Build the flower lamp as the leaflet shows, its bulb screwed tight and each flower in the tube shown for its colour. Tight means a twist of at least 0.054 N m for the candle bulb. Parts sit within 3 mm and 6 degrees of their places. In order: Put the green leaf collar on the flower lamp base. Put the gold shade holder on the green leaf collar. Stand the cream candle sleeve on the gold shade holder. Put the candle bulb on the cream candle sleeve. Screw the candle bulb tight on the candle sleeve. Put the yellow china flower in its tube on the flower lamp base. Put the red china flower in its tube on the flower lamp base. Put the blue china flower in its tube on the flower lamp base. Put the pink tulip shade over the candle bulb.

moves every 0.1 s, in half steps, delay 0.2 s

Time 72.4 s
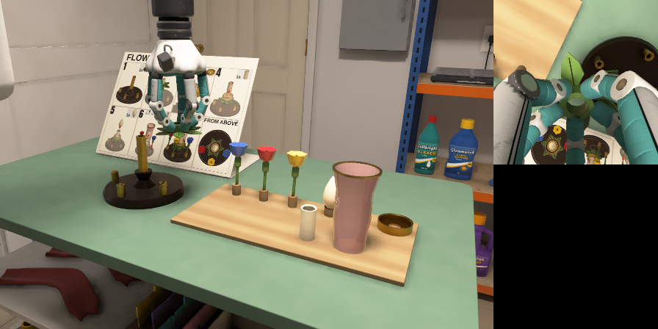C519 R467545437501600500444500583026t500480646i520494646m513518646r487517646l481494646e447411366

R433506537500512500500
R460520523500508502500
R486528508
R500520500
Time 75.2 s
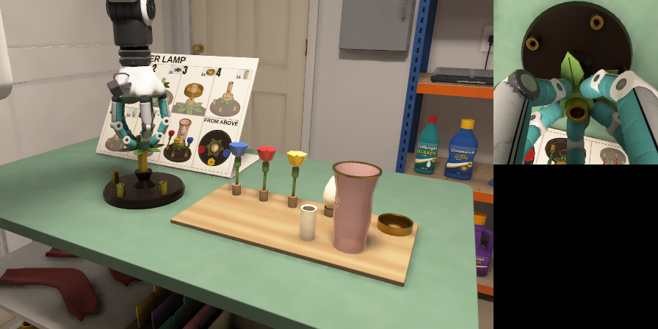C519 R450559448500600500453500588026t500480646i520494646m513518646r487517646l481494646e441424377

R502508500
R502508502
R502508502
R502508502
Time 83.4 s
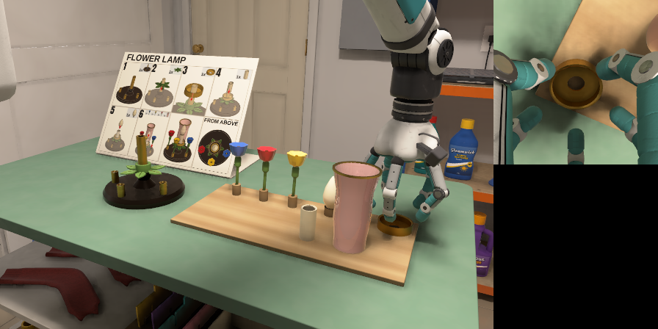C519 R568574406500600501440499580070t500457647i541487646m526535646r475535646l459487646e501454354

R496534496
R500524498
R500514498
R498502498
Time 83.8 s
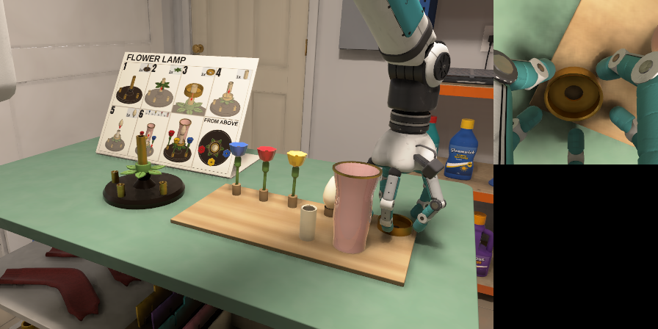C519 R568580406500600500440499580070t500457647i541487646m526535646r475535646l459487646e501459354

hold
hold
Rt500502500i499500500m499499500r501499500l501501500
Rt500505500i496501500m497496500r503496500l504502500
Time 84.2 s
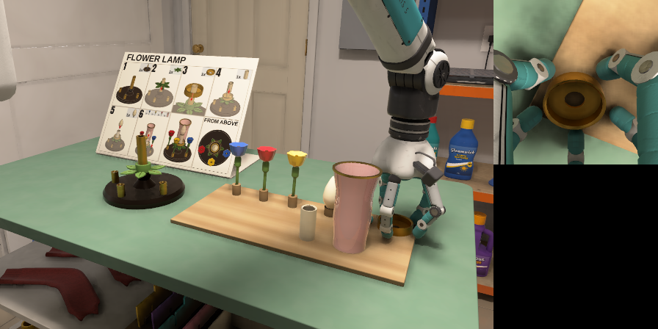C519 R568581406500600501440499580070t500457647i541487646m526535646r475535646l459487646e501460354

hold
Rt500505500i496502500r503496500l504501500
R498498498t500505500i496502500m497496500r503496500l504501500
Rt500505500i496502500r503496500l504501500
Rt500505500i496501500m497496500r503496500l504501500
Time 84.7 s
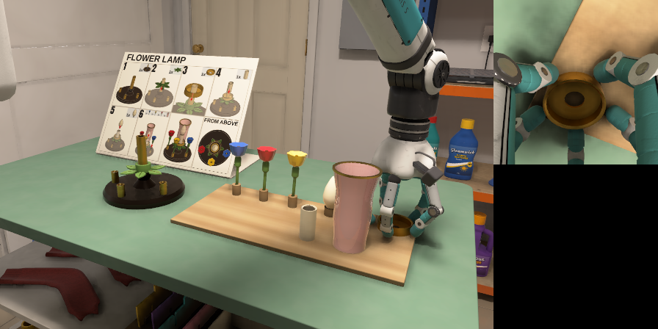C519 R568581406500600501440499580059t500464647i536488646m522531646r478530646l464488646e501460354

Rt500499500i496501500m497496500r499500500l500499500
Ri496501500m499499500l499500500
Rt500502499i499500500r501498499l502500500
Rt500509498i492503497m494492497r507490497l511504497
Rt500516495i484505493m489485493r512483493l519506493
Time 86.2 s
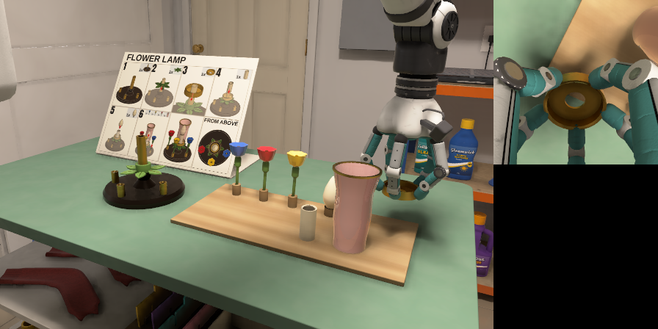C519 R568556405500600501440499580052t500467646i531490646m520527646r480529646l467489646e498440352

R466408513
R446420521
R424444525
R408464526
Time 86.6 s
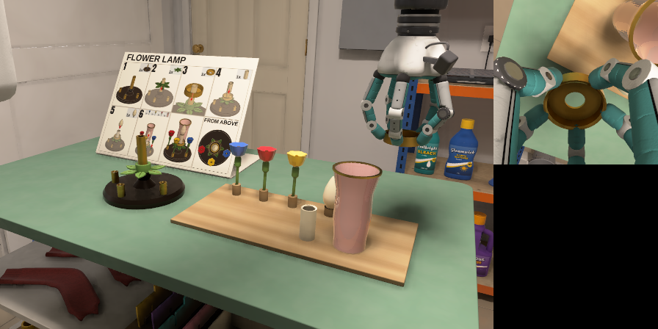C519 R563538408500600500439500579052t500467646i531490646m520527646r480529646l467489646e491426351

R398480528
R397490532
R397494534
R401492536i480507491m486482490r513479489l522508490
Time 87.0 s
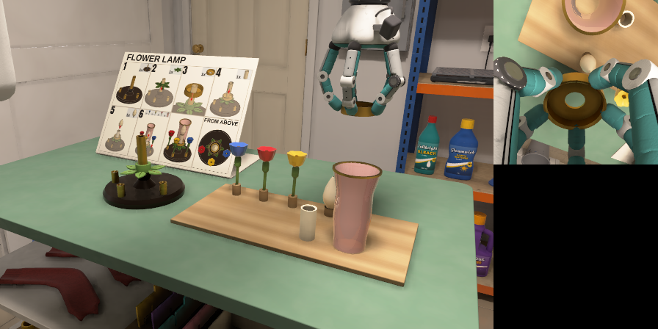C519 R543532414501600500439500579052t500467646i531490646m520527646r480529646l467489646e480415352

R403494534
R403496530
R401496530
R401494532
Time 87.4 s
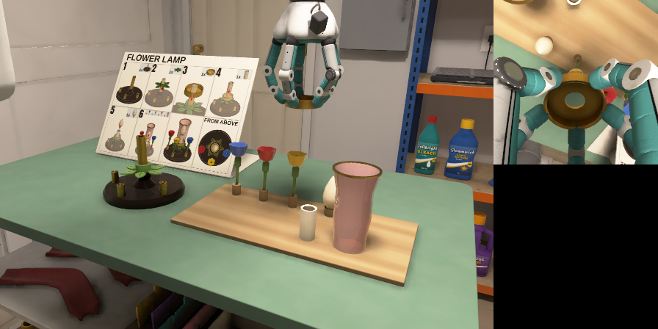C519 R521531422501600500439501579052t500467646i531490646m520527646r480529646l467489646e470409355

R399498534
R399502534
R397500534
R397496534
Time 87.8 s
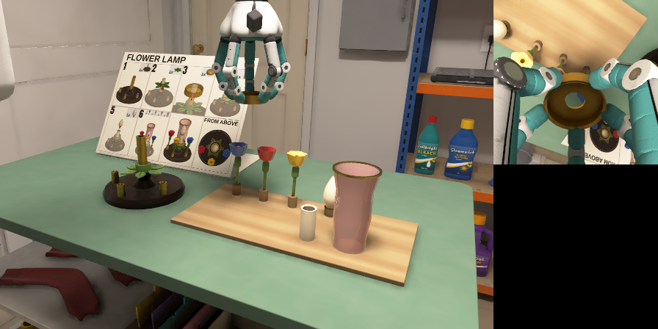C519 R499531429501600500439501579052t500467646i531490646m520527646r480529646l467489646e460406358

R399494534
R401494534
R403496532
R405502530
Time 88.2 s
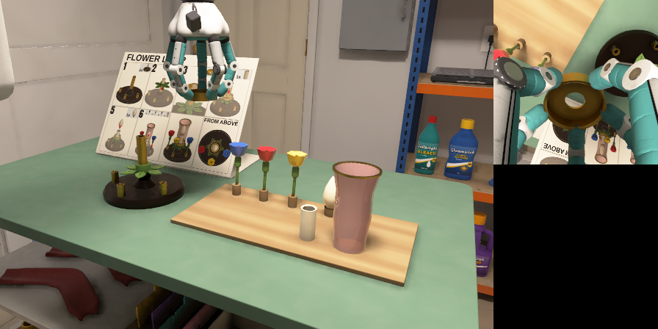C519 R477530437501600500439501579052t500467646i531490646m520527646r480529646l467489646e450406361

R412520528
R422542525
R444562517
R466570507502498502500i481508491r512478489l521509490
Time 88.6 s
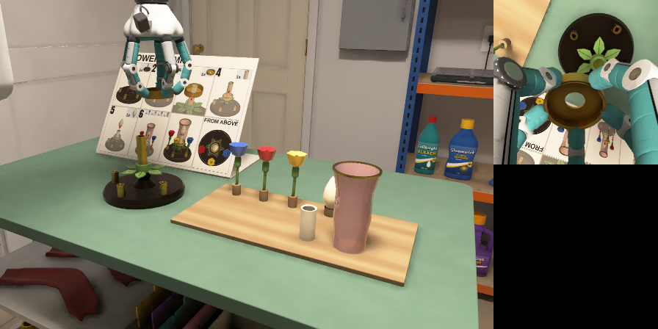C519 R454535445501600500439501579052t500467646i531490646m520527646r480529646l467489646e441409366

R486560502
R496542500
R500520498
hold
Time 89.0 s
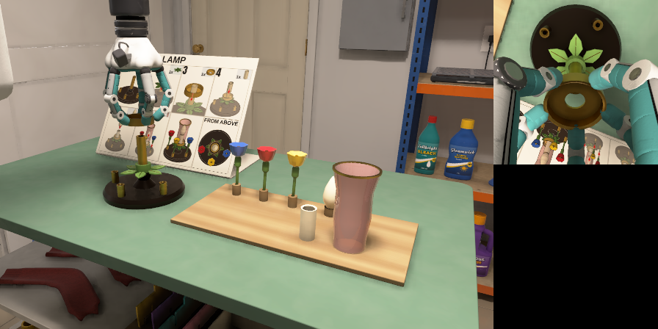C519 R449548447500600500438500579052t500467646i531491646m520527646r480529647l466489646e440416372

hold
hold
hold
R504498496
hold
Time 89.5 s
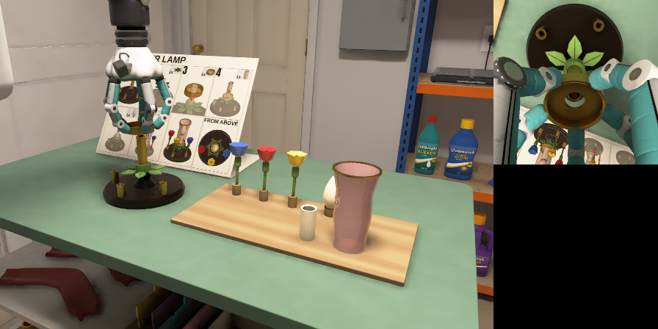C519 R449549447500600500438500579052t500467646i531491646m520527646r480529647l466489646e440417372

hold
R502496498
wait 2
R502500498
R500502502
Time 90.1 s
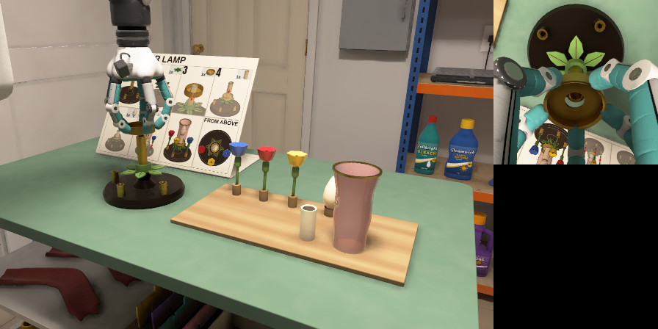C519 R450549447500600500438500579052t500467646i531491646m520527646r480529647l466489646e440417372

R500504502i481507492l521510491
R500506500
R500508498
R500508498
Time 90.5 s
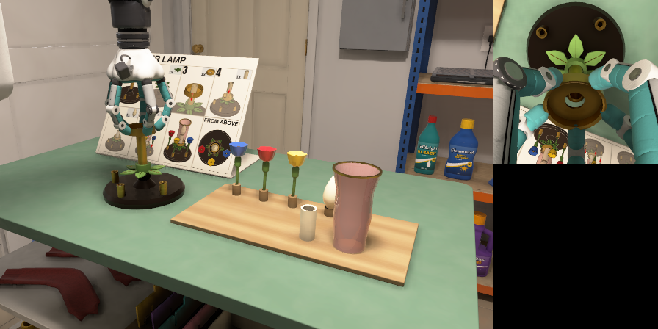C519 R450551447500600500438500579052t500467646i531491646m520527646r480529647l466489646e440418373

R502508498
R500508498
R500508498
R500508498
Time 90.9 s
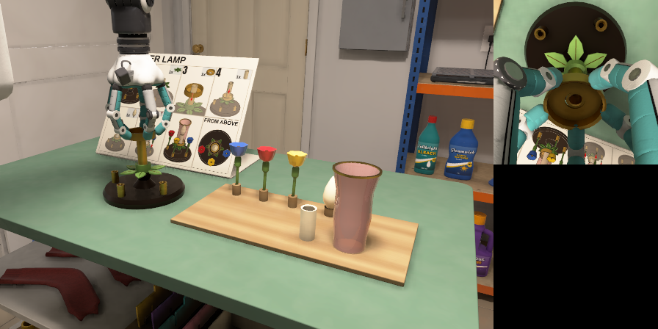C519 R450553447500600500438500579052t500467646i531491646m520527646r480529647l466489646e440419374

R500508498
R500508496
R500508496
R500508496
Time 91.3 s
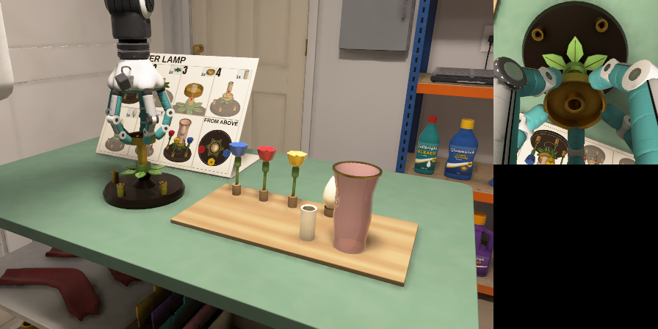C519 R449556447500600500438500579052t500467646i531491646m520527646r480529647l466489646e440421375

R502506498
R502506498t501517493m486482490l521511490
R502508498
R502508500
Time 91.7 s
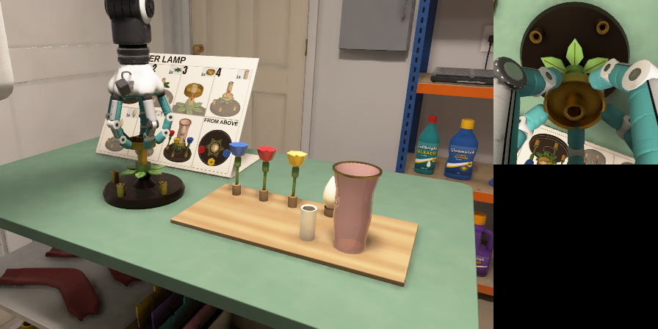C519 R449558447500600500438500579052t500467646i531491646m519527646r480529647l466489646e441422376

R500508500
R500508498
R502508498
R502508500
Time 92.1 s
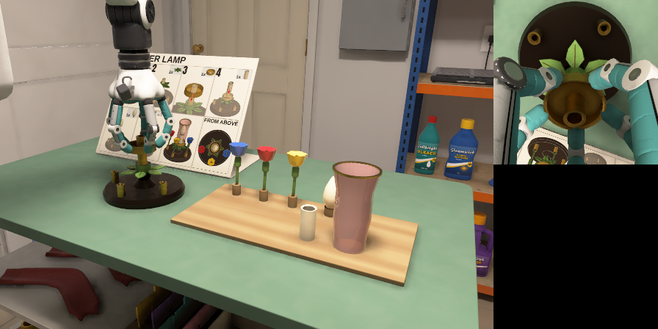C519 R449561447500600500438500579052t500467646i531490646m520527646r480529647l466490646e441424377

R502510500
R502508500
R502508498
R502508498
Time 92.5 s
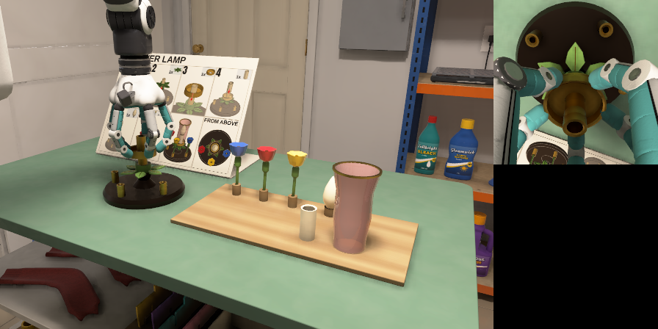C519 R449563448500600500438500579052t500467646i531490646m520527646r480529647l466490646e441426378

R502510498
R502508498
R502508498
R500508498
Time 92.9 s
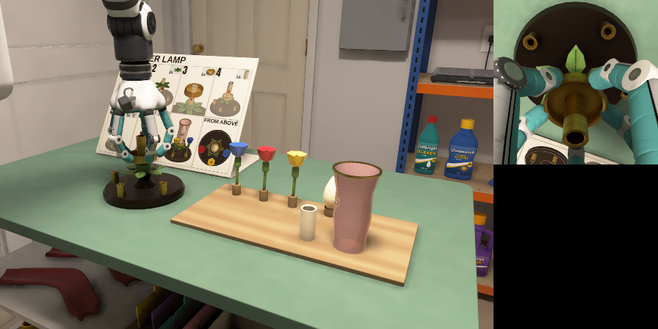C519 R450565447500600500438500579052t500467646i531490646m520527646r480529647l466490646e441427379

R500508498
hold
Rt501517493m485483490r513478488
hold
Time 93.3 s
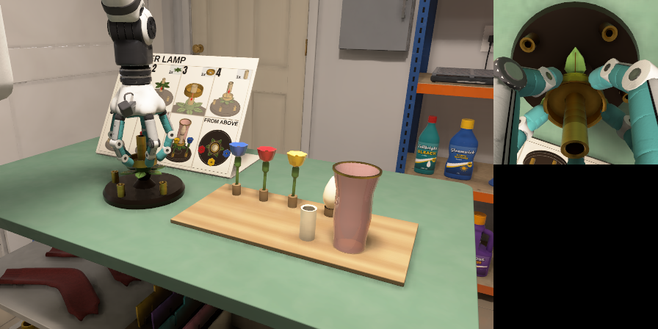C519 R449567447500600500438500579052t500467646i531490646m519527646r480529646l466490646e441428379

hold
R500498498t500509497i490504497m492491496r507488495l511505496
R500496498t500501500i499500500m500499500r500500501l501500500
Rt500499500i501500500m501500500r500501500l499500500
Rm500501500
Rt500500499i500500499m500501499r500500499l500500499
Rt500499500i501500500r499500500l499500500
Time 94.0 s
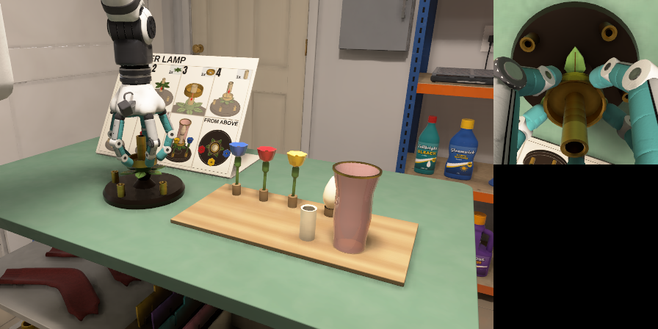C519 R449567448500600500438500579056t500465647i533490646m521529647r479530647l464488647e441428379

Rt500495500i505499500m503504500r497503500l496499500
Rt500491500i509497500m505506500r495506500l492498500
Rt500493500i507497500r496505500l494498500
Rt500497500m502503500r498502500l497499500
Rl501500500
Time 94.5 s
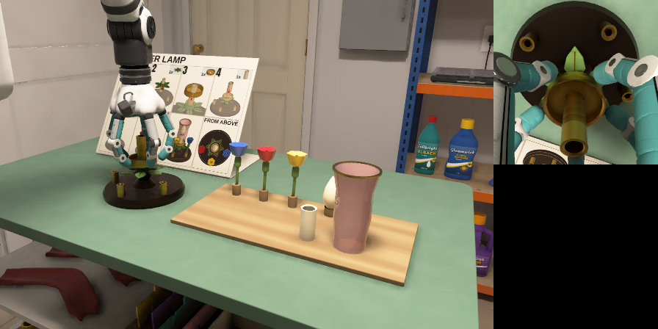C519 R449567448500600500438500579069t500457647i540487646m525533646r475535647l459487647e441428379

Rl501500500
R502494498t500502500i499501500m499499500r501498500l502500500
R502478498t500504500i496501500m498497500r502497500l504501500
R502458498t500505499i494502499m497496499r504495499l506502499
R502430498t500501500i499500500m500500501r501499500l501500500
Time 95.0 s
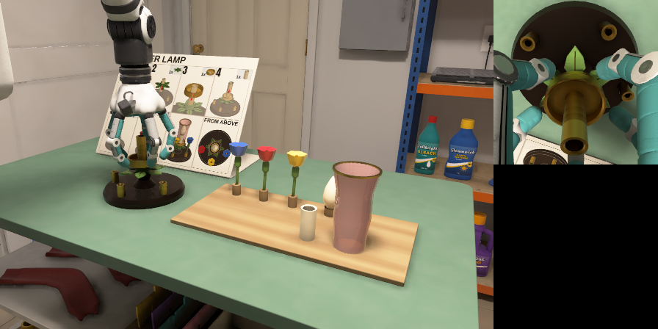C519 R449564448500600500438500579065t500460647i539487646m524533646r476533647l461487647e441427379

R508410496t500501500i499500500m500499500r501498500l501501500
R530422479498500496500r499500500
R555450459498502492500m499499500
R571482447496502492500
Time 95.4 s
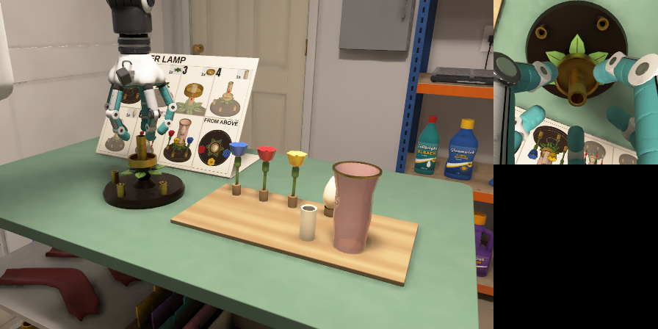C519 R452549446501600500438500579062t500461647i537488646m524532646r477531647l462488646e441416372

R579502445496500492500
R583512443498500492500
R587512440498502490500
R587514438496502490500
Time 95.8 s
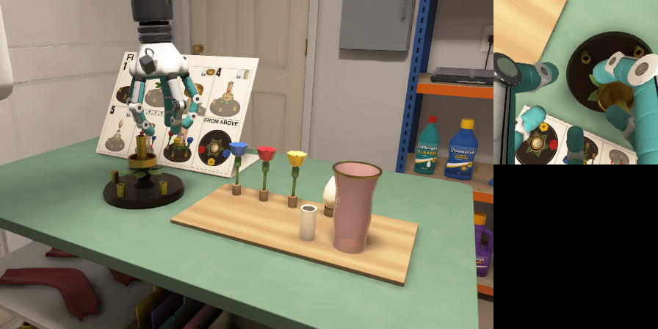C519 R471548433508600498439506579062t500461647i537488646m523531646r477531646l463488646e448412367

R587514438496502490500
R589514438498502490500
R589512436498500490500
R589508440498500490500
